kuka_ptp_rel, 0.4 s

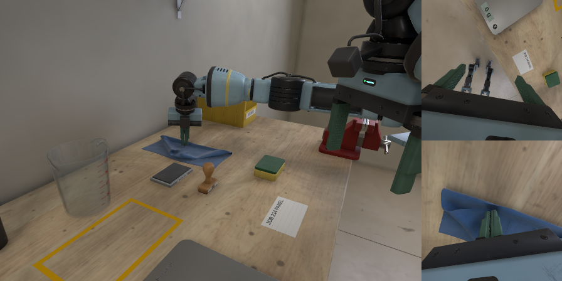R joints 115 49 -82 25 -103 87 -103, 573 -666 19, 0 -13 -99, -98 20 -3, 1. L joints 129 -2 -66 82 99 -115 88, 428 -60 238, 0 0 -100, 0 -100 0, 110. Torso joints 399. Camera 718 202 403, -24 -88 -40, -97 26 2

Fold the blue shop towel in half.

R: PTP_REL {A1 0.68, A2 2.35, A3 0.52, A4 4.24, A5 0.29, A6 -0.14, A7 0.85}
R: GRIP(0.2)
L: PTP_REL {A1 0.03, A2 -0.02, A3 0.03, A4 0.10, A5 0.04, A6 -0.01, A7 0.13}
